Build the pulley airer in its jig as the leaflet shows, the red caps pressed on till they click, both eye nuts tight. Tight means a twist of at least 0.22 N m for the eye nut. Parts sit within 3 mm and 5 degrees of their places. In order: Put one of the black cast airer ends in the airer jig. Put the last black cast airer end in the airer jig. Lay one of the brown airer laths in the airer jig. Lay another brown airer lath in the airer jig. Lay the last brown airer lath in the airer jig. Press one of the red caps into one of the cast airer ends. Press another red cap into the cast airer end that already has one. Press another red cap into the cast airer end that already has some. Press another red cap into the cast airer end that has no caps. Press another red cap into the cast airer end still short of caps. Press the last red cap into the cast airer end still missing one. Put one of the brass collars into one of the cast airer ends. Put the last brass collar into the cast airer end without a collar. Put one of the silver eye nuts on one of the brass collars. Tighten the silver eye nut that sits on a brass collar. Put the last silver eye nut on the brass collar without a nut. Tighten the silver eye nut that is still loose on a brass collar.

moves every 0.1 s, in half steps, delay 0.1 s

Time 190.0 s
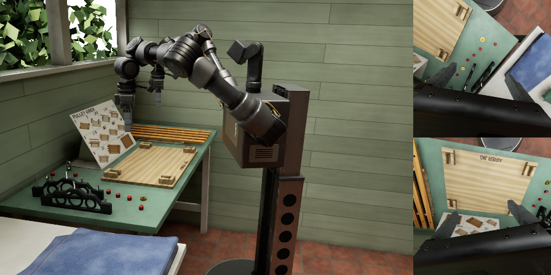C517 R445588658500600500517500401110e493506701 L432588554500600500517500401110e485520521

hold
R500498500 L500498500
R500490500e500490500 L500490500e500490500
R500480500e500480500 L500480500e500480500
R500468500e500468500 L500468500e500468498
R502460500e500460500 L502460499e500460498
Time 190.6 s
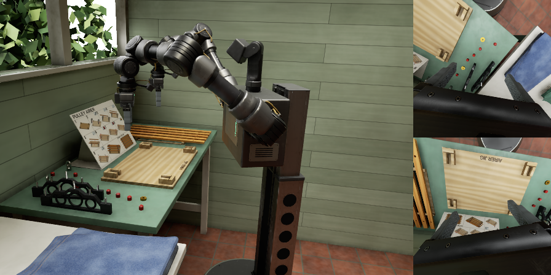C517 R445586658500600500517500401110e493504701 L432586554500600500517500401110e485519521

R502450500e502452500 L502450499e502452500
R502442500e505448497 L500442500e503448505
R500444498e503450497 L500444500e503450507
R500448500e500452498 L500448500e501452504
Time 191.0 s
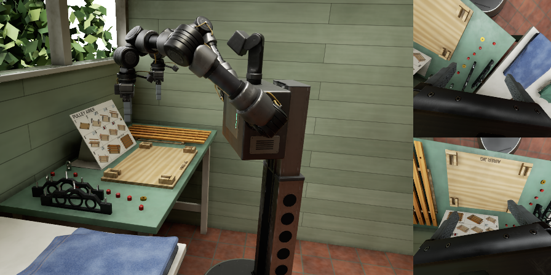C517 R445577659500600500517500401110e494495701 L432577554500600500517500401110e485510521

R500454500e500454500 L500454500e500454500
R500454500e500452500 L500454500e500454500
R500454500e500454500 L500454500e500454500
R500454500e500454500 L500454500e500454500
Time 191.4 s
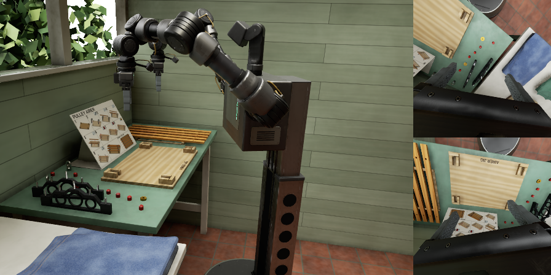C517 R445568659500600500517500401110e494486700 L432568554500600500517500401110e485501522

R500452498e500454500 L500452500e500452500
R500454498e500454500 L500454500e500454500
R500454500e500454500 L500454500e500454500
R500456500e500456502 L500456500e499456498
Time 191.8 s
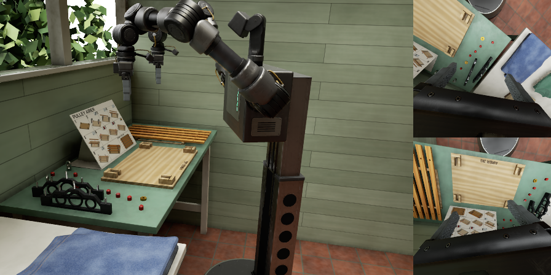C517 R445559658500600500517500401110e494477700 L432559554500600500517500401110e485492522

R500454500e500454500 L500454500e500454500
R500454500e500454500 L502454500e500454498
R500452500e500454500 L502452500e500454500
R502456500e500454502 L500456500e499454498
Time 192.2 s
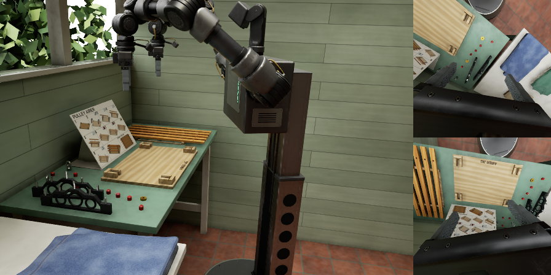C517 R445550658500600500517500401110e494469700 L432550554500600500517500401110e485483522

R502452500e500452500 L500452500e500452500
R500452500e500452500 L500452498e500452500
R500452500e500454500 L500452500e500452500
R500454498e498454500 L500454500e500454500
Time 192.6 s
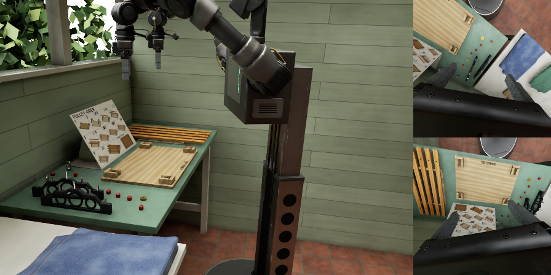C517 R445541659500600500517500401110e494460700 L432541554500600500517500401110e485474522

R500454498e500454500 L500452500e500454500
R500452500e500452500 L500452500e500454500
R500452500e500452500 L500452500e500452498
R500456500e498454501 L502458500e499454496
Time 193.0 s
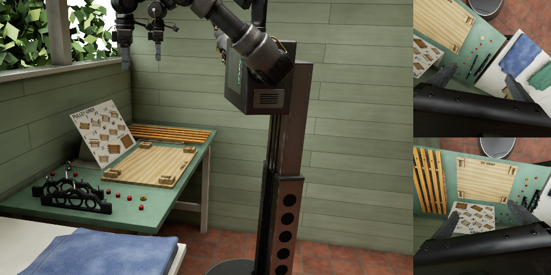C517 R445532658500600500517500401110e494451700 L432532554500600500517500401110e485465522

R500464500e495458503 L502464499e497458493
R500474500e495468503 L500474498e497468493
R500486500e498482501 Le499482498
L500496500
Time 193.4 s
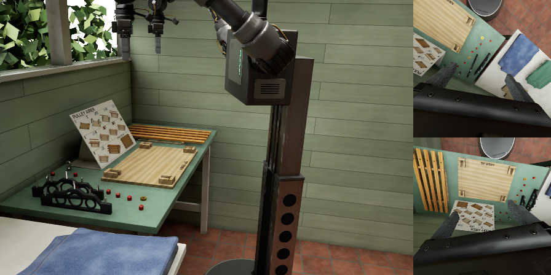C517 R445525658500600500517500401110e493443701 L432525554500600500517500401110e485457521

L500498500
hold
hold
hold
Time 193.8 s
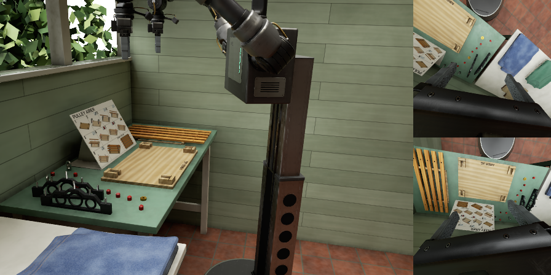C517 R445524658500600500517500401110e493442701 L432525554500600500517500401110e485457521

L503526478500502500500e501504471
L504558456500504500500e505506446
L506594432500504500500e500522420
L507608419500506500500e494540412
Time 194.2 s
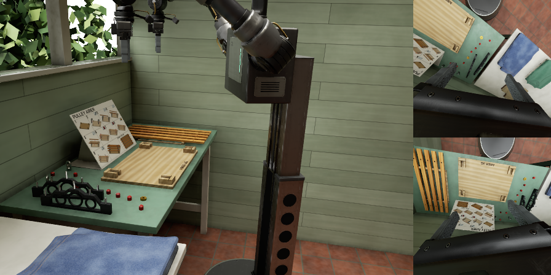C517 R445524659500600500517500401110e493442701 L432529550500600500516500401110e485457516

L512618414e490558405
L516620415502504500460e490570403
L518618416502504500460
L517608420500502500460
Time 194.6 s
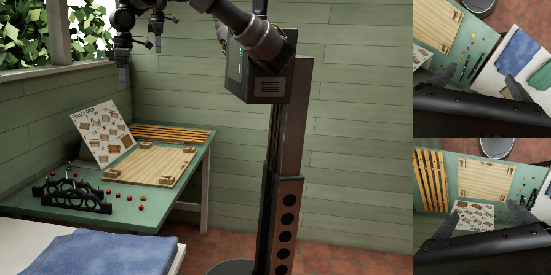C517 R445524658500600500517500401110e493442701 L434551535500600500513500401110e483467499

L516588432500500500460
L513566452500500500461
L508536473
L502514490
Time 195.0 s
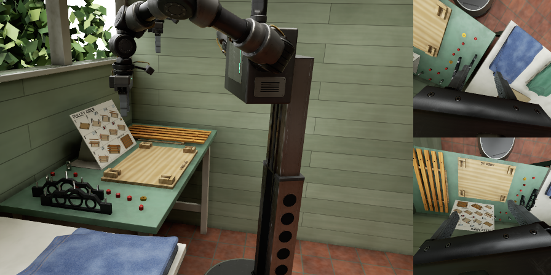C517 R445524658500600500517500401110e493442701 L437569521500600501512500401052e483478486

hold
L500498502
hold
hold
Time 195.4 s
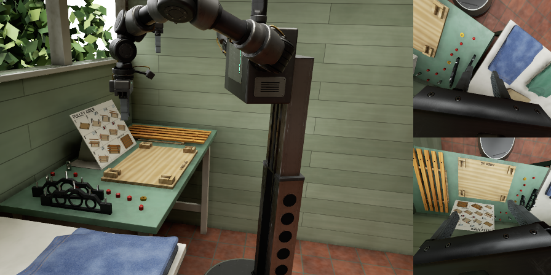C517 R445524659500600500517500401110e493442701 L437571520500600500512500401042e483480485

B501500499
B507500490
B517500474
R497502503 B529499456
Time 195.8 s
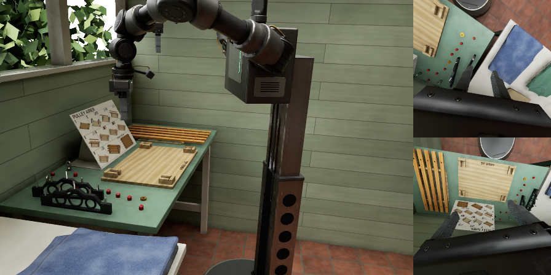C517 R445524659500600500516500401110e493442701 L436571521500600500511500401042e482480486

L488504505 B538498443
R488506507 B544497434
R490504508 L490504508 B545497435
B542498440
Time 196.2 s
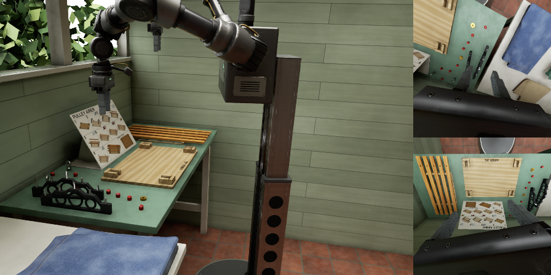C517 R441524675500600500501500400110e496442710 L411571540500600500496500400042e451480498

B533499453
L512494495 B522499467
R512494493 B510500484
R508496492 L511494490
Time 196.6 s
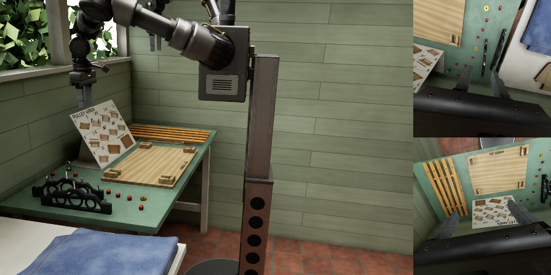C517 R438525692500600500487500401110e498442717 L389572562501600500482500402042e424480514

hold
R501498494
L498502501
hold
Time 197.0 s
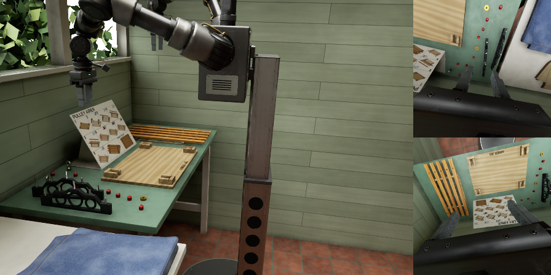C517 R440524691500600500486500401110e498442717 L390571562500600500481500402042e423479515

hold
hold
hold
hold
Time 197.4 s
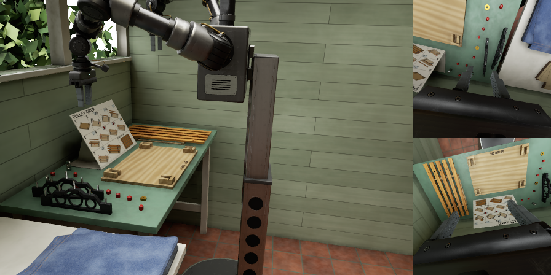C517 R439525692500600500486500401110e498442717 L389571563500600500481500402042e423480515

hold
hold
L496524489
L492550471500498500500
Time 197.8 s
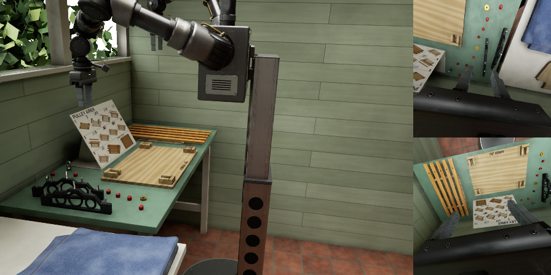C517 R439524691500600500486500401110e498442717 L390571562500600500481500402042e423480515

L489582450e487568460
L484602439500496500500
L483616432
L483618432e494594455
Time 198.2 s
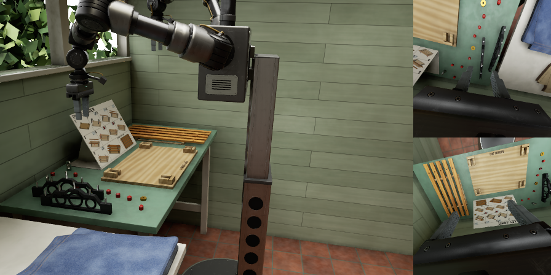C517 R439524692500600500486500401110e498442717 L388584555500600500482500402042e421490509

L487618435
L491620436
L495622441500502502500
L500620447
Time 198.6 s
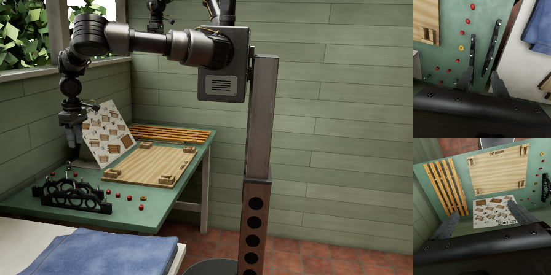C517 R439524691500600500486500401110e498442717 L385607542501600500483500401042e420508502

L501608459e501564496
L500586475500502502500
L497554493
L500532500
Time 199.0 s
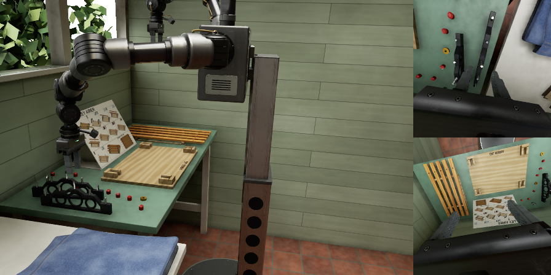C517 R439524691500600500486500401110e498442717 L384628534500600500482500402042e420520501

L499512504
L501506502
L500504500
L500504500
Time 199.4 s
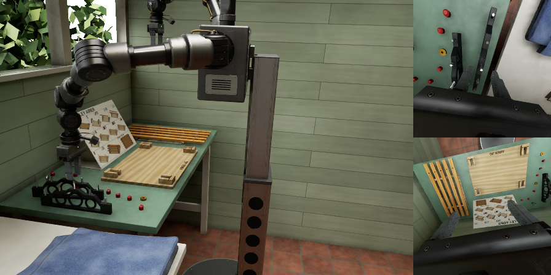C517 R439524692500600500486500401110e498442717 L384632534500600500481500402042e420524502

hold
hold
hold
L502500500
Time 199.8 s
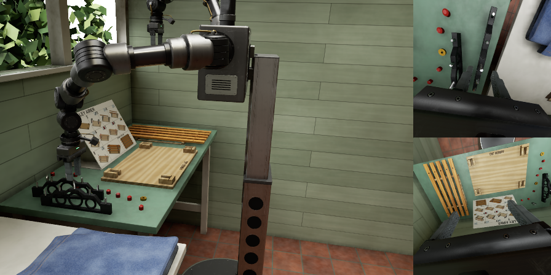C517 R439524691500600500486500401110e498442717 L384633534500600500481500402042e420524502

hold
hold
hold
L500522500
L500542502
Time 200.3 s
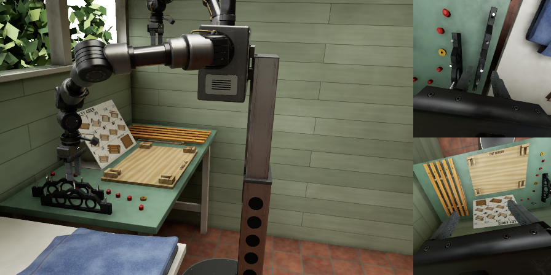C517 R439524691500600500486500401110e498442717 L384633534500600500481500402042e420524502

L500558502
L495558503502500500500
L496562501e505556515
L498562501
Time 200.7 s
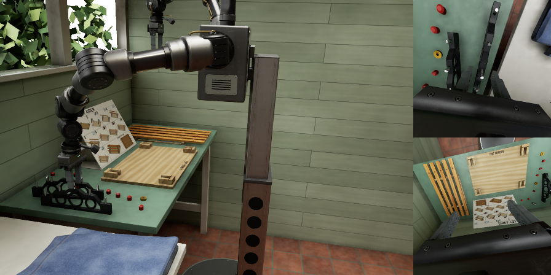C517 R439524692500600500486500401110e498442717 L384642534500600500481500402042e419531505

L498560500500500500500
L498552500
L500534500
L500514500
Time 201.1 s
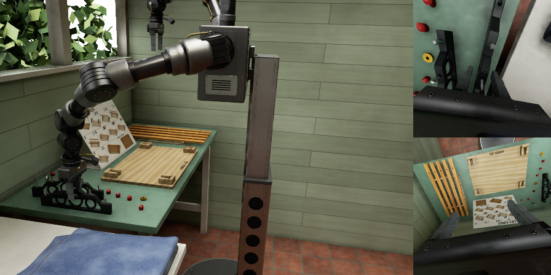C517 R439524691500600500486500401110e498442717 L384653534501600500481500402042e420541509

hold
L500500500500500500460
hold
hold
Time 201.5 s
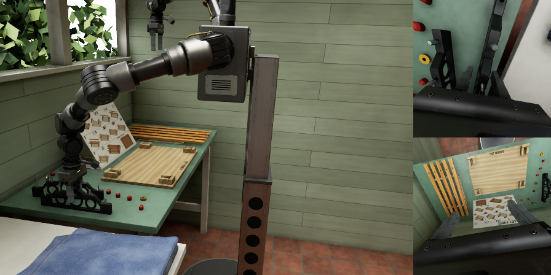C517 R439524691500600500486500401110e498442717 L384655534500600500481500402042e421543510

hold
hold
hold
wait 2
L500470500500502500500
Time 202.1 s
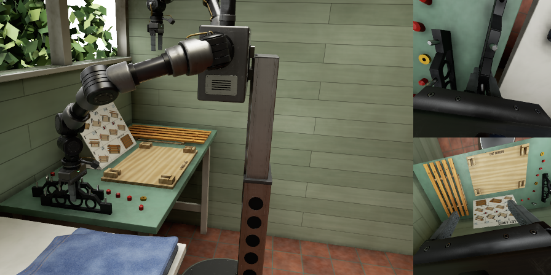C517 R439524691500600500486500401110e498442717 L384655534501600500481500402016e421543510

L501438502
L499396504501510502500
L501372504501518502500e493404459
L505374505500528500500
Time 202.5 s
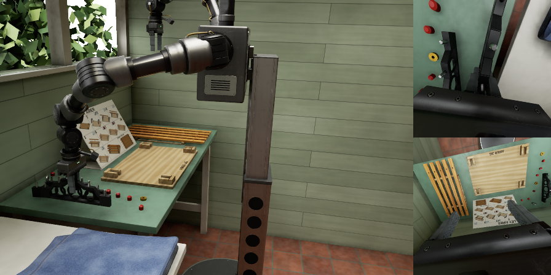C517 R438524691500600500486500401110e498442717 L384644535500600501477501403016e420536506

L504390509500536500500
L506414510500540500500
L504432511501542502500
L504446509501542502500
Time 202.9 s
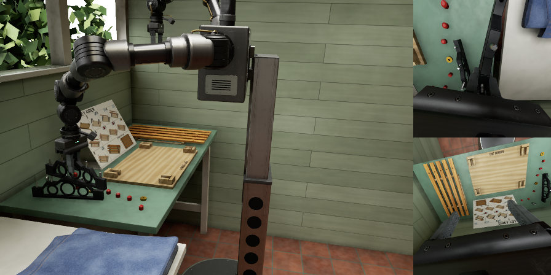C517 R439524691500600500486500401110e498442717 L385626536500600500454501411016e420521501

L506456510500542500500
Re500500502 L507462512500542500500e496468507
L508468516500542500500e497468505
Re497500503 L508472518501540502500e500488500
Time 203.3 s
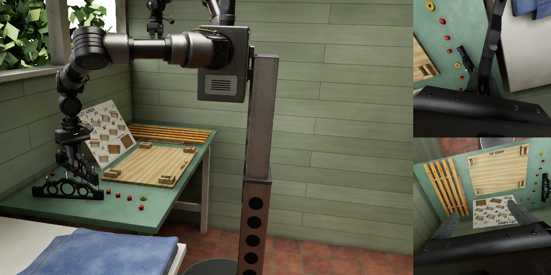C517 R439524691500600500486500401110e498442717 L385619538500600501431501428016e420515500

L510478517500540502500
L510482517500540500500
L510482519500542500500
L513484522502540500500
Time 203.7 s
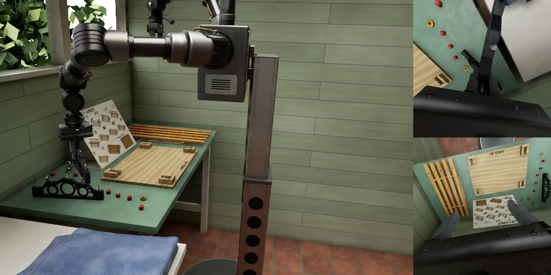C517 R439524691500600500486500401110e498442717 L387616541500600501414501450016e420512501

L517486525501540502500
L521490525502540500500
L520492527500540500500
L524494530500540500500
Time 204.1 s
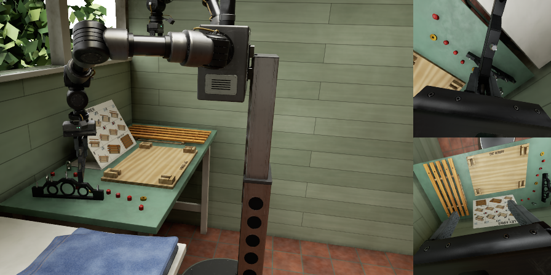C517 R439524691500600500486500401110e498442717 L390615545500600502403501475016e419511502

L525496535500542500500
L532498540500542500500e492488525
L536498548500542500500e490488533
L544502558502540500500e489494537
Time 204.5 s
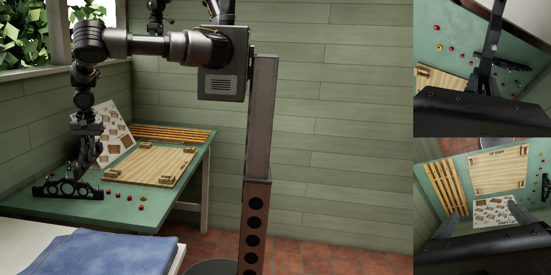C517 R439524691500600500486500401110e498442717 L394616552501600502400500503016e418510506

L552506568502542500500e489512538
L562514578500542500500e487528548
L564516585500542500500
L569520588502542500500
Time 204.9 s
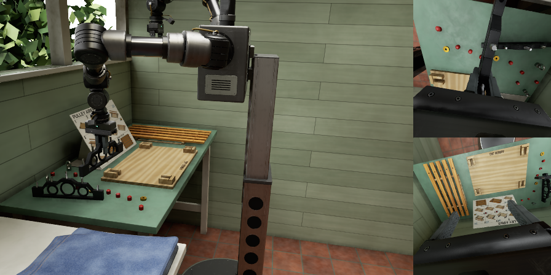C517 R439524691500600500486500401110e498442717 L404619565501600502405500531016e415512514

L570522586502542499500
L569522582502540499500
L561520574500540498500
L551516561500540500500
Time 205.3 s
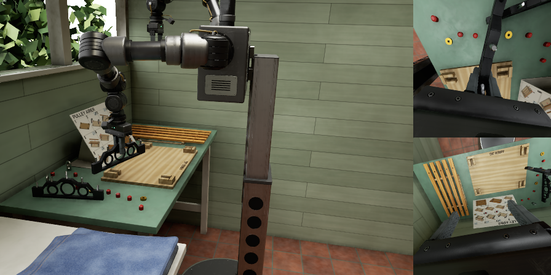C517 R439524692500600500486500401110e498442717 L417625582502600502417500556016e413518529

L543514551502542500500e501512564
L535510541502542500500e503508556
L529510536502542499500e503506546
L524510528502542499500e503506538
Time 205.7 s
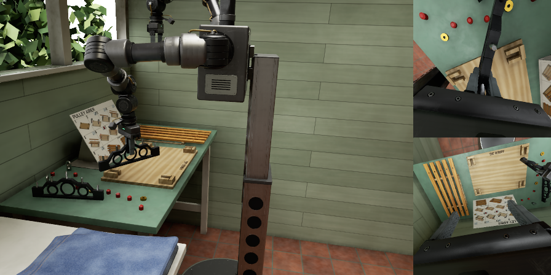C517 R439524692500600500486500401110e498442717 L425629591502600502436500577016e413522541

L521508524502540499500e504504536
L520508521500540498500
L516508520500540500500e505518524
L515508516500542500500e505530514
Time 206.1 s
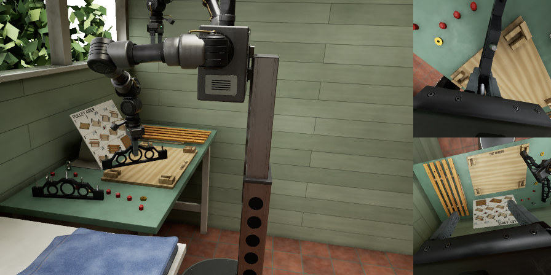C517 R439524691500600500486500401110e498442717 L429632596504600502460500592016e414523548

L513508513502540500500e505520515
L512506511502540499500
L508506510500540498500
L506504510500540498500
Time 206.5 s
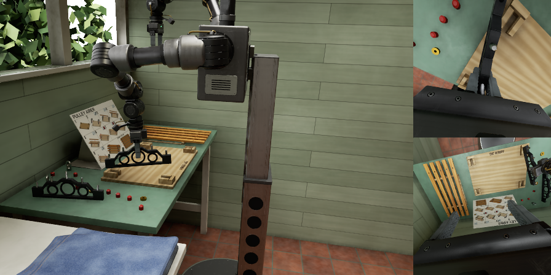C517 R439524691500600500486500401110e498442717 L431635599505600501487499599016e415527551

L506508510500540498500e505520514
L505510505500536500500e504524507
L503512503500530500500
L502510500500518500500
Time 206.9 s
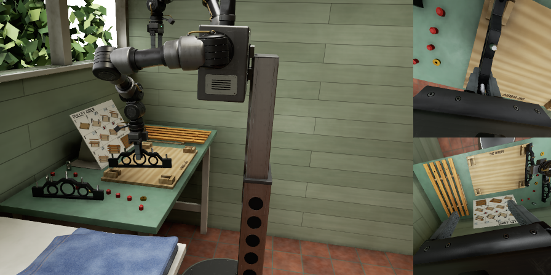C517 R439524692500600500486500401110e498442717 L432638600506600499514500599016e416530554

L502508500
L504502501
L504498501
L502496500
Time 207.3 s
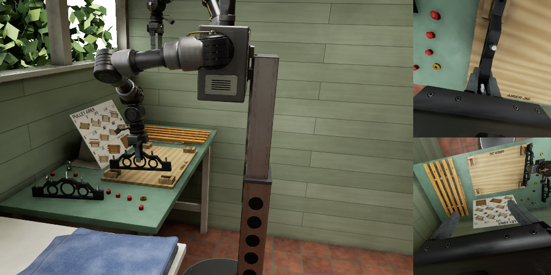C517 R439524691500600500486500401110e498442717 L432640600506600499519500598016e416532555

L502496499
L502494499500502500500
hold
hold
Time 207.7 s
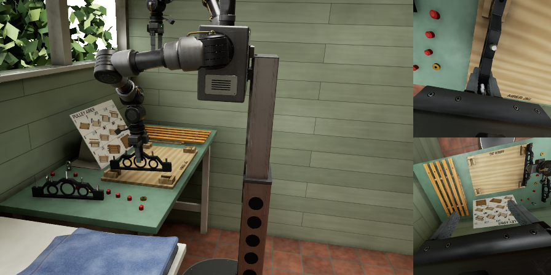C517 R439524691500600500486500401110e498442717 L432641600506600499519500598016e416533555

L500494500
hold
L500496500
L502500499
L502504499
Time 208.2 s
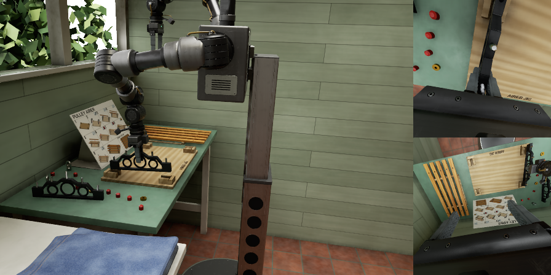C517 R439524692500600500486500401110e498442717 L432641600506600499520500598016e417533555

L500504498
L500504498
L500504498
L502506499
